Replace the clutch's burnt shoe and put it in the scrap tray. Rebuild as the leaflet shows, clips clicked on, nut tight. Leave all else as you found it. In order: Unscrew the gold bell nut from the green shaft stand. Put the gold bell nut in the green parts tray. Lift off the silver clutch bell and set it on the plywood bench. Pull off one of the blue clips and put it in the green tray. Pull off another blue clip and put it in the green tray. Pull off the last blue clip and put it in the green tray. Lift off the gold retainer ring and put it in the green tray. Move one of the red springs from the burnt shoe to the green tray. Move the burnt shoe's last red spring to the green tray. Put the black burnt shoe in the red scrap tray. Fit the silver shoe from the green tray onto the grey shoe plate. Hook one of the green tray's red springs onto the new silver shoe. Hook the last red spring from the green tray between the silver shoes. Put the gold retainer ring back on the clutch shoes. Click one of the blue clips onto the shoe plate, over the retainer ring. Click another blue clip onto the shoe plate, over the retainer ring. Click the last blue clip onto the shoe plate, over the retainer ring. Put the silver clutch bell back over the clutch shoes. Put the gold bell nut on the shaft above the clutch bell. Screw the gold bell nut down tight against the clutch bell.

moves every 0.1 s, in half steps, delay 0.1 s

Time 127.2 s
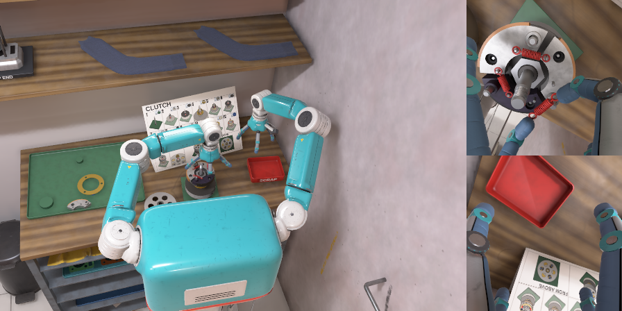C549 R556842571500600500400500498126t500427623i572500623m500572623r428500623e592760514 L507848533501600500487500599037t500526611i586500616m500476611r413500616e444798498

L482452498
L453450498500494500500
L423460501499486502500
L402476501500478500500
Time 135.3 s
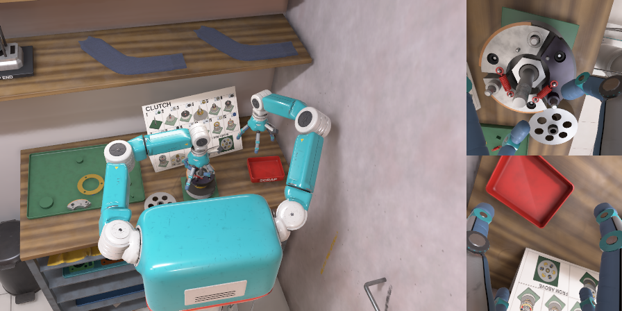C549 R556842571500600500400500498126t500427623i572500623m500572623r428500623e592760514 L497848526500600500592500462049t500531612i596500608m500469611r404500608e430799498

L501530498
L501524498
L501516498
L499510497
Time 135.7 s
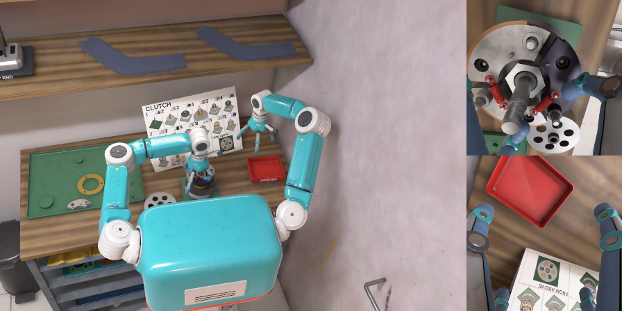C549 R556842571500600500400500498126t500427623i572500623m500572623r428500623e592760514 L497855526500600500593500462049t500531612i596500608m500469611r404500608e430803498

L499504497
L501500498
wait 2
Lt500497500m500504500
Lt500496500m500505500
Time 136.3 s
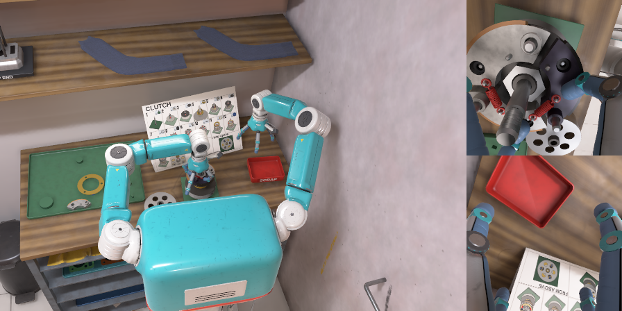C549 R556842571500600500400500498126t500427623i572500623m500572623r428500623e592760514 L497856526500600500593500462048t500531612i596500608m500469611r404500608e430804498

hold
Lm500505500
Lt500494500m500505500
Lt500493500m500505500
Lt500498499m500502499
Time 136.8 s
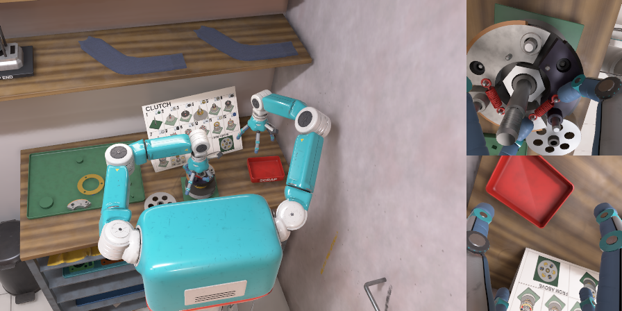C549 R556842571500600500400500498126t500427623i572500623m500572623r428500623e592760514 L497856526500600500592500462038t500526612i596500608m500475612r404500608e430804498

Lt500499498i497500503m500504497r503500502
Li496500504r504500504
Lt500498499i495500504m500504498r505500504
Lm500504499r505500504
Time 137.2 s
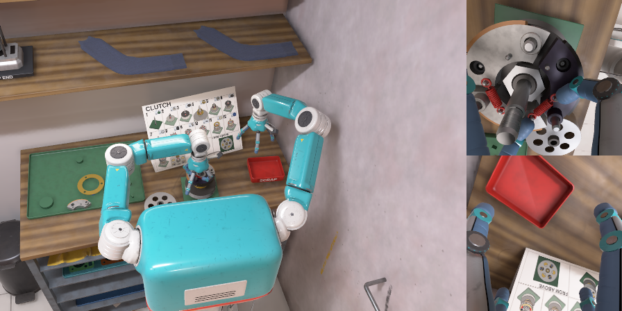C549 R556842571500600500400500498126t500427623i572500623m500572623r428500623e592761514 L497856526500600500592500462036t500525611i595500610m500476611r406500610e430804498

hold
L499496497i496500503r504500503
L499494497
L501492498
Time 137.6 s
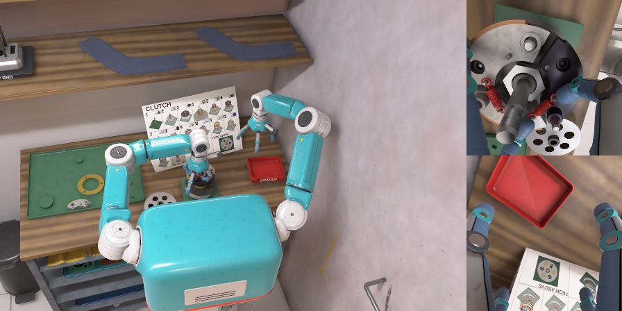C549 R556842571500600500400500498126t500427623i572500623m500572623r428500623e592760514 L497856526500600500593500462036t500525611i590500614m500476611r411500614e430804498

L501488498
L501484498
L501478498
L500474500
